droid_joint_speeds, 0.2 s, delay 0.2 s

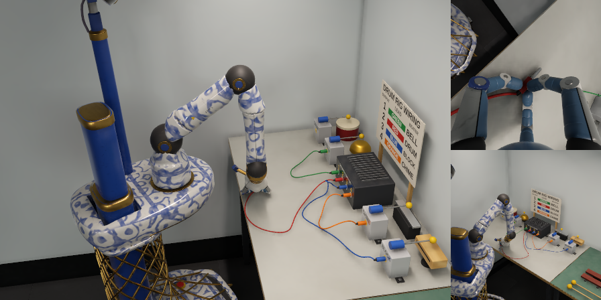R joints 32 45 -7 134 -97 -42 64, 379 -60 7, 31 52 -79, 95 -13 28, 11, tips 0 -15 131, 10 5 129, -11 10 131. Torso joints 536. Base. Camera -484 -1413 1188, 41 75 -53, 86 -51 -6

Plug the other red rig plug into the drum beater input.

[-0.02, -0.23, -0.07, 0.08, -0.19, -0.05, 0.20, 1.00, 0.000, 0.000, 0.000, 0.007, 0.004, 0.005, 0.004, -0.005, -0.004, 0.001, 0.000, 0.000, 0.00]
